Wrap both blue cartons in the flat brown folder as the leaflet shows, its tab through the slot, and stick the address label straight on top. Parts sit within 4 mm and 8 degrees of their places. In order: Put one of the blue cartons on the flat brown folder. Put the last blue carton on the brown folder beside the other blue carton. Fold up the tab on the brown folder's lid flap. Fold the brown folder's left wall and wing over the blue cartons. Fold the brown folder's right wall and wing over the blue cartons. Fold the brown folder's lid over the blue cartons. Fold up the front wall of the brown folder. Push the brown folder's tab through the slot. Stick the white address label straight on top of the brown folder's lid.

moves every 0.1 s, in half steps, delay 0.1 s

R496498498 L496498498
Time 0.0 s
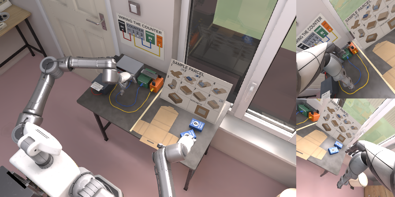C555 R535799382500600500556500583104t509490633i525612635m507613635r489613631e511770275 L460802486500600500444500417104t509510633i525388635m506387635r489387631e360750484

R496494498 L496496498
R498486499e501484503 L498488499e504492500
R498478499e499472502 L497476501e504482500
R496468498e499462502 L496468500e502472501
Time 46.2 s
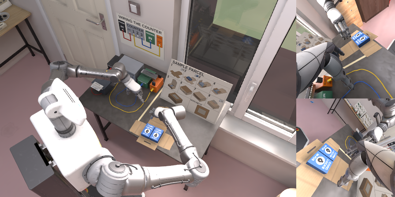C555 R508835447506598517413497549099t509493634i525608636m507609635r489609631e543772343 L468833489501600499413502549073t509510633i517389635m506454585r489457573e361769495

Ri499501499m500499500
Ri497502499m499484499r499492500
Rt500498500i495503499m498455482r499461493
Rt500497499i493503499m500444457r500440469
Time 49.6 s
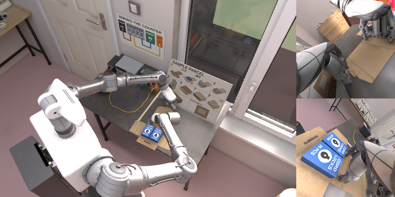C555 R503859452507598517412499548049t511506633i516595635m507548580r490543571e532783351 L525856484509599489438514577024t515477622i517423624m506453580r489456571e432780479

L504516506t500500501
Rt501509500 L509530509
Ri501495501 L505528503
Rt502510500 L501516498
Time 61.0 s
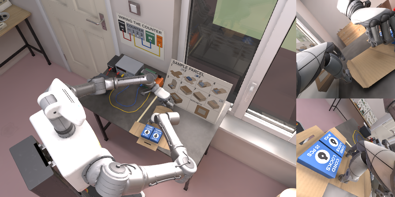C555 R503859452508598516412499548047t512507633i516594635m507548580r490543571e532784351 L522852481532591476428541556021t516475622i517422624m506453580r489456571e412789482

L496474485503500504500t501497499
Rt501506501i501497500 L496476485502500505500
L497474483t500499500
L495476482501500503500
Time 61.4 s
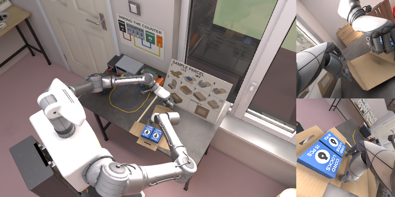C555 R503859452508598516412499548047t512508633i516594634m507548580r490543571e531783351 L521846479530593477427538557020t516474621i517422624m506453580r489456571e408787484

Ri501497500 L494478486t500501501
L502480501
L508484515t500502500
Rt501505500 L511494523t500502500
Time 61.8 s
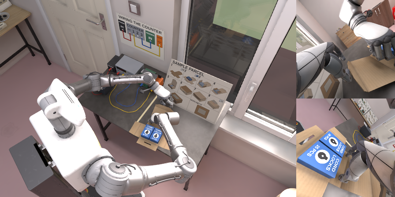C555 R503859452508598516412499548046t512508634i516594634m507548580r490543571e531784352 L521842479529593477427537557021t516474622i517422624m506453580r489456571e408786486

Ri501497501 L513508524t500503500
L514512522
L512512521
L506508514
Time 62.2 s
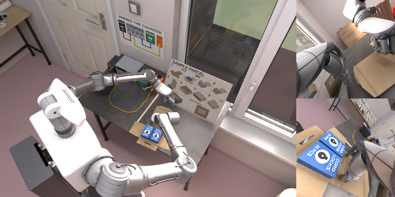C555 R503859452508598517412499548046t512508633i516594635m507548580r490543571e532784351 L524844484529593477427537557024t515477622i517422624m506453580r489456571e413785485

hold
hold
hold
L482518509499492497500
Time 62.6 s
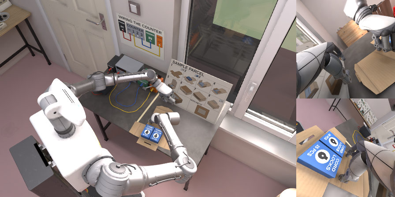C555 R503859452508598517412499548046t512508633i516594635m507548580r490543571e532784351 L524844485529593477427537557024t515477622i517422624m506453580r489456571e414785485

L466538519497486496500
L463546522497484496500e466522493
L466544519497486496500e471520491
L475544510497488496500e479522483
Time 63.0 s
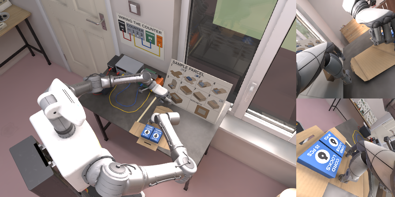C555 R503859452507598517412498548046t512508633i516594635m507548580r490543571e532784351 L517853489534592479422540548024t515477622i517422624m506453580r489456571e406789483

Ri500497500 L485540499499490497500e489522481
L499524488499494497500e498514486
L507508481
L512500479
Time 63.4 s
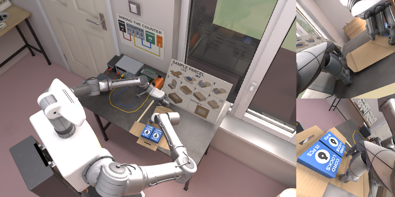C555 R503859452508598517412499548047t512508633i516594635m507548580r490543571e532784351 L516859488537591479421542544024t515477622i517422624m506453580r489456571e404793481

Rt501506501 L516498481502504501500
L518498482502506501500
L519498484500506500500
L520500485500506500500
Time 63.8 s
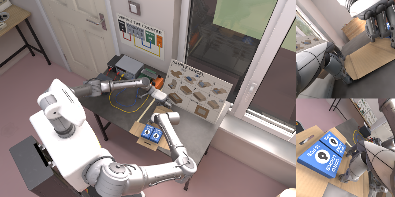C555 R503859452508598516412499548046t512508633i516594635m507548580r490543571e532784352 L520859484536591478422542546024t515477622i517422624m506453580r489456571e408793480

L519500487500506500500
L513498491500506500500
L505500494500502500500
Lt500497500
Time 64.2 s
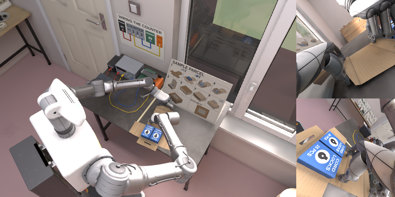C555 R503859452508598516412499548046t512508634i516593635m507548580r490543571e532784351 L522859483535591477424542549026t515480622i517422624m506453580r489456571e412792479

Ri501498500
Lt501496500
Rt501505500
L502500496500502500500t501496500
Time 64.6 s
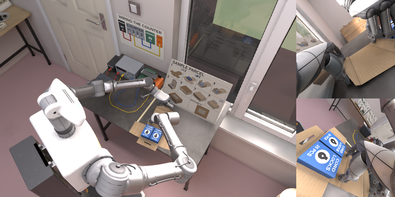C555 R503859452508598516413499548046t512508633i516594634m507548580r490543571e532784351 L522859483535591477424542549025t515479622i517422624m506453580r489456571e412792479

L504502497503510504500t501496500
L506502496506518510500t501496500
L505502498511518514500
L504502500514514518500i500499499
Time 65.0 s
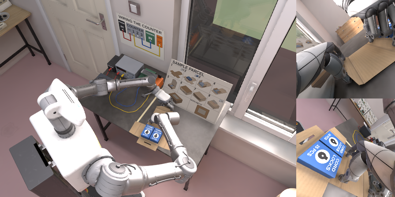C555 R503859452508598516412499548046t512508633i516594634m507548580r490543571e532784351 L523860482528594478428535559023t515476622i517422624m506453580r489456571e418789479

L504504500516514519500
L504504502516516519500
L505504504515512516500
Ri502497501 L504502506512504512500t500500499i500500501
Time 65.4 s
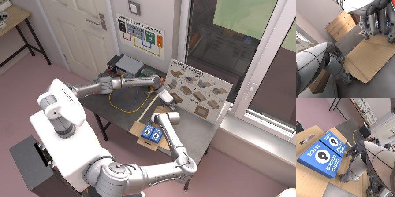C555 R503859452508598516412499548046t512508633i516594634m507548580r490543571e532784351 L523861483514598486431519570023t515475623i517421623m506453580r489456571e426784480

Rt501505501 L503502504512498512500
L502502501512494512500
L502504501514492513500t500500499
L501506498515492514500i499501501
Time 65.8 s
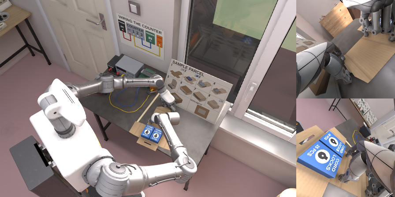C555 R503859452508598517413499549046t512508633i516594635m507548580r490543571e532784351 L523862484505600495427507568024t515476622i517421623m506453580r489456571e427782480

L501504498511496510500
Ri501497500 Lt500501500
Lt500500501
hold
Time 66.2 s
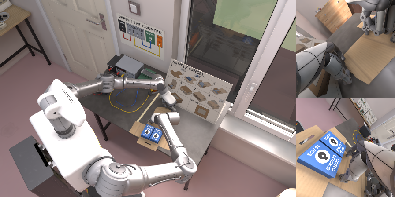C555 R503859452508598517413499549046t512508633i516594635m507548580r490543571e532784351 L523862484501600500426501567024t515477622i517422623m506453580r489456571e428782481

hold
Rt501504500
L496502498501500503500
L495500496504504506500e510490503
L495500493504506506500t500500499
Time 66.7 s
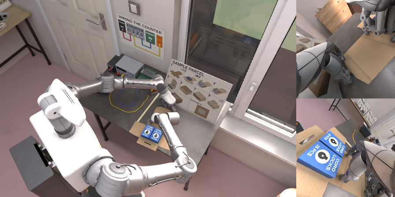C555 R503859452508598517413499548046t512508633i516594635m507548580r490543571e532784351 L523862484500600501426499568024t515477623i517421624m506453580r489456571e428781481

L494500490
L494498488500500500500i500499500
L494498488497500496500
L493500488495500496500
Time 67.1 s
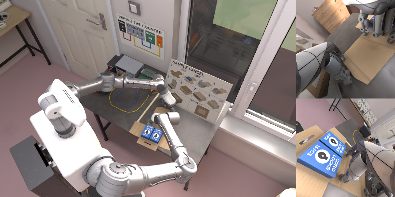C555 R503859452508598517412499548046t512508633i516594634m507548580r490543571e532784351 L522861483499600502428498569025t515478622i517421624m506453580r489456571e427781482

Rt501505501 L491502487495500496500
L494504490492500494500t500498501
L495508496488500488500
L496508498488498488500
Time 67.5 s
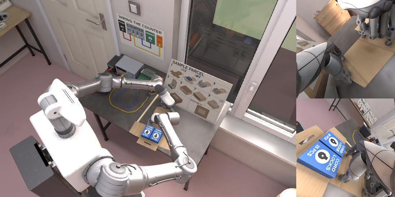C555 R503859452508598517412499548046t512508633i516594634m507548580r490543571e532784351 L521861481503600497428504570024t515477622i517421624m506453580r489456571e424783482

L498506499491498491500
L499508497
hold
L501504498498500499500
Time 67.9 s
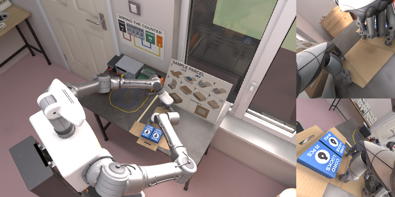C555 R503859452508598517413499548046t512508633i516593634m507548580r490543571e532784351 L521861481509599493428511569024t515477621i517421624m506453580r489456571e423784482

L502494501496500498500t500500502
Ri501498501 L504482506
L503470508t500501501
L502462505499500497500
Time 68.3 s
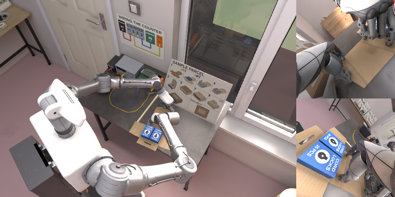C555 R503859452508598517413499548046t512508633i516594635m507548580r490543571e532784351 L522859481509599491428513568024t515476623i517421624m506453580r489456571e422783483

Rt501504500 L503458504
L503468504t500500499
L502484501
hold
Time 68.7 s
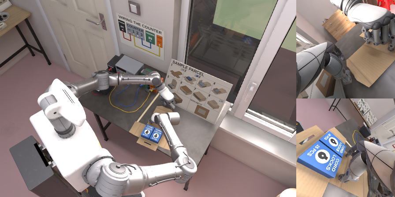C555 R503859452507598517412498548046t512508633i516593635m507548580r490543571e532784351 L522851482510599491428514568024t515477623i517421624m506453580r489456571e420781485

Rt501504501i501498500
hold
hold
hold
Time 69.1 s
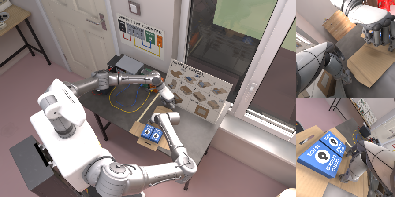C555 R503859452508598517412499548046t512508633i516593635m507548580r490543571e532784351 L522851482510599491428514568024t515477622i517421624m506453580r489456571e420781486

R499500493 L456496508500496500500
R500480491501496503500 L413494516498492499500e405502532
R495462491501494503500t501502500 L393492520498492499500
R494454490501492503500t500498499i499501499 L392490517498492499500
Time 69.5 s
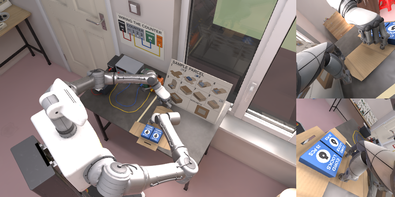C555 R503856451507598517412498547042t512511634i517592635m507548580r490543571e534782350 L511851485511599491426514565024t515477622i517421624m506453580r489456571e403781491

R502460483505492504500t500497499i499502499 L395492507498490499500
R509464477506490505500i499502500 L395494496498490499500
R510470474508488506500t500498500 L403496476498488499500
R509474471509486509500 L409498454498488499500
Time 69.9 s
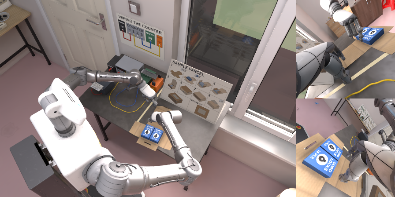C555 R503848448503598521409494540045t512509633i516594635m507548580r490543571e538779345 L488849486513599492421515560024t515477622i517421624m506453580r489456571e377780493

R510476469509486509500 L419500432498488499500
R509478471510488507500 L433502417498486499500
R507486481505492504500 L445502407498488499500
L451502403498488499500
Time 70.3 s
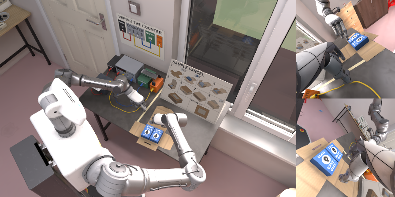C555 R505843442496596528406487531046t512508633i516594635m507548580r490543571e540777339 L472849472514599492415516551024t515477622i517421624m506453580r489456571e358782486

L463504400498490499500
L475504404498492499500
L487502438
L496500476500498500500
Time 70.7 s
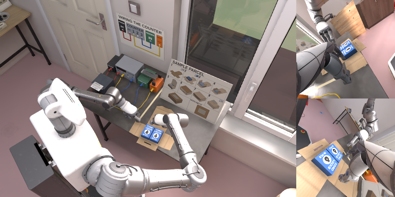C555 R505843442495596527406487530046t512508633i516594635m507548580r490543571e540777339 L464850452515599492412517545024t515477622i517421624m506453580r489456571e350791474

hold
hold
hold
hold
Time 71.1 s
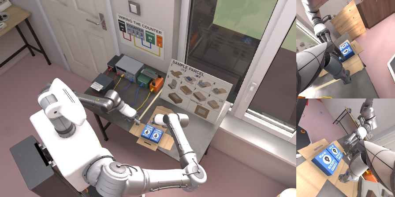C555 R505843442495596527406487530046t512508633i516594635m507548580r490543571e540777339 L464850451515599492412517544024t515477622i517421624m506453580r489456571e350791474

hold
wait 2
L500500496
hold
hold
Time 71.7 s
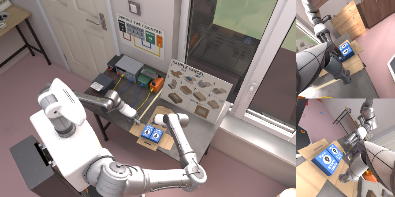C555 R505843442495596527406487530046t512508633i516594635m507548580r490543571e540777339 L464850450515599492412517544024t515477622i517421624m506453580r489456571e350792474

hold
R486498478508490506500t501503496i500497496 L499506497
R473496458515480511500t502507493i500493493 L499514497502500501500
R469494450515476514500t502509490i500491490 L500516496
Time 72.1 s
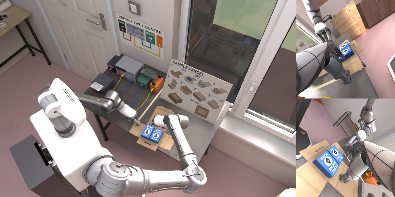C555 R502842438489594532404481522040t513512630i516589631m507548580r490543571e540779335 L464852450515599493412516544024t515477622i517421624m506453580r489456571e350792473

R469494450514476513500t502510493i500491493e498510468 L499516497501500503500
R468500451514476513500t500503499i500499500e496512471 L499516497501500503500
R471510455514478513500t500505501i501496501m500499499r500500499 L499518497501500503500
R480534468508484511500t499498500i500498498m500499500r499500500 L499518497503500504500
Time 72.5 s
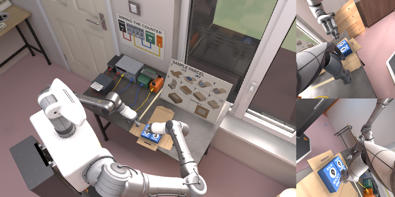C555 R495843428474589539404471503029t514519625i516583627m507547580r490543571e539782328 L464856450513599493412515544024t515477622i517421624m506453580r489456571e351794472

R488554483504490506500t500500498i500498497m500500501 L501516498
R495548493t500500498i500499498r500500501 L500516500501500503500
R497530496t500503499i500499500 L500516500
R499522497 L499516497502500501500
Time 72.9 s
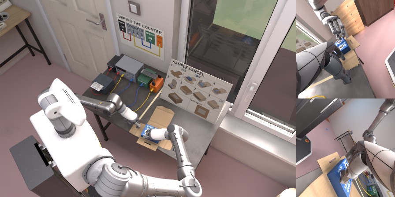C555 R494852426470587539405468498027t515521622i517580624m507547580r489543571e534788328 L465860450511599494411512545024t515477622i517421624m506453580r489456571e352795471

R497520496t500503500i501494499m500500499r500500499 L500516496
R495520496t500509499i502488497m500500496r500500497 L502510496
Rt500500501i500501500m500499500r500501500 L505502498
Rt499499502i499505501m500500501r500500501 L514502494
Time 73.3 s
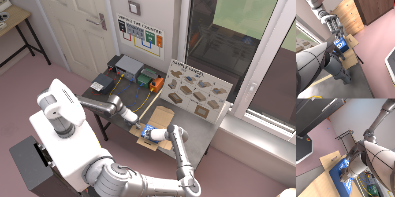C555 R494853427471587539405470498017t516526620i518572622m507547578r489543570e534788329 L465862450511599495411512545024t515477622i517421624m506453580r489456571e353796471

Rt499497503 L521500488
Rt499496504 L517500488
L512502493t500499501
Rt499496504 L509502495t501496501
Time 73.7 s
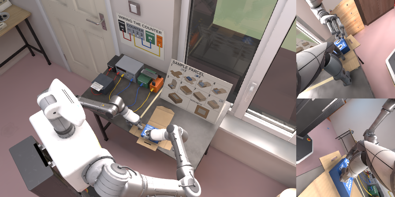C555 R494853426472588539405470498022t516524620i517578623m507547580r489543571e534787329 L468862448510599495411511545029t514482622i517421624m506453580r489456571e356798470

Lt501494501
Rt499496504 L505500498t501492501
L504494497t501491501
Rt499495504 L505488498t502489500
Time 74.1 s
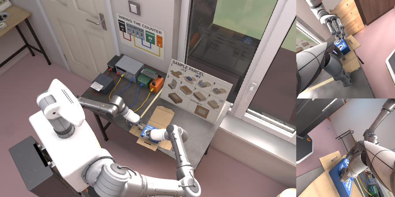C555 R494853426472588539405470498022t515524621i517578623m507547580r489543571e534787329 L468861448510599495411511545030t514483623i517421624m506453580r489456571e356798470

L505480498t502488499
Rt499494504 L509474495499500497500
L512476494498500495500t502487498
Rt499494504 L515478492496502494500t503486497
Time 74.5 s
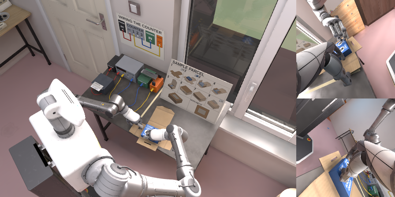C555 R494853426472588539404471498023t515524622i517578623m507547580r489543571e534787329 L469857448511599495411513544030t514483624i517421624m506453580r489456571e356798470

Rt499494504 L515482492t503485496
Rt499494504 L515488492t503483496
L507496495499500497500t503484496
Rt499493503 L481500507497500496500t503485498
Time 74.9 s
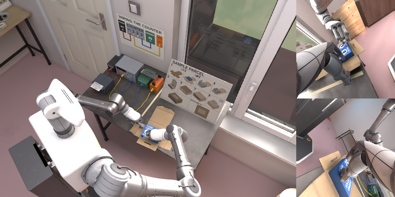C555 R494852426472588539404471498023t515524623i517578623m507547580r489543571e534787329 L470854448513599494412514545024t515477621i517421624m506453580r489456571e357797471

L461504517495500496500e457476506
L469502514t500498501
Rt498492503 Lt498508502
Rt498492503 Lt498511502
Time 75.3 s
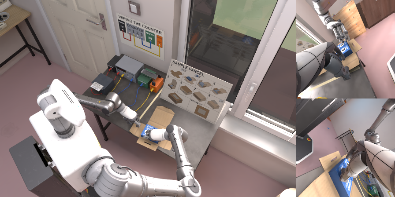C555 R494852426472588539404471498023t515524622i517578623m507547580r489543571e534787328 L465854450515599492412517544016t517469621i517421624m506453580r489456571e351794472

Rt498492503 L500500500
Rt498491503 L500500500
hold
hold
hold
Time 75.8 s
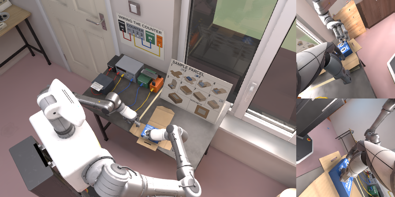C555 R494852426472588539404470498023t515524622i517578623m507547580r489543571e534787329 L465855450515599492412517544024t515477622i517421624m506453580r489456571e351794472

hold
Rt498491502 L502498501
hold
L500500500
Rt498491503
hold
L497510501499500497500
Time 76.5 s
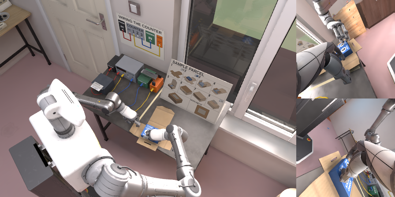C555 R494852426472588539404470498023t515523622i517578623m507547580r489543571e534787329 L465855450515599492412517544024t515477622i517421624m506453580r489456571e351794472

L496530505497500492500
Rt498490503 L498534504496500489500
L502522501497500492500
L510510494496500494500
